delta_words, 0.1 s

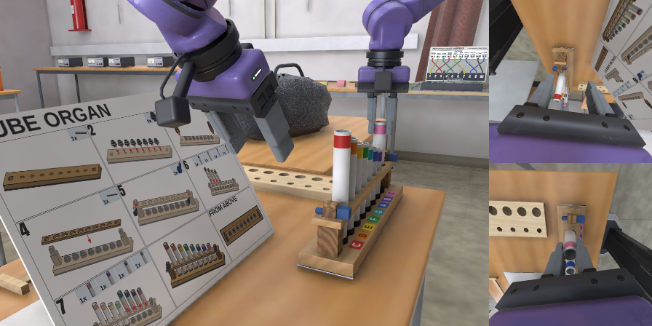R 275 165 845, 0 100 0, 95 0 -31, 23. L 14 114 498, 37 82 44, -77 0 64, 62. Base. Camera 330, -1 27 96, 100 2 0

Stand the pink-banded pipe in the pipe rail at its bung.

R right 3 up 1 near 3 close 23 L right 0
